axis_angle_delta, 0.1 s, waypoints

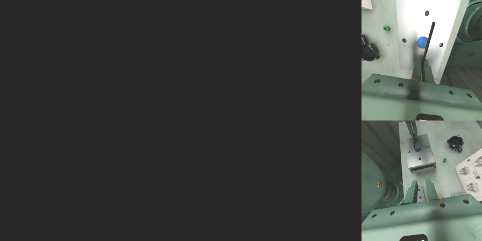R 420 -104 268, 0 71 -71, 100 0 0, 22. L 416 157 199, 0 0 -100, -99 10 0, 4. Base. Camera 265 -479 287, 26 92 -27, 95 -29 -7

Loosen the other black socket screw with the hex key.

right position: 0.0 0.0 0.0
left position: -0.1 0.5 -0.2; rotation: -0.01 0.00 -1.00 6.2; gripper: 0.0
base: 0.0 0.0 0.0
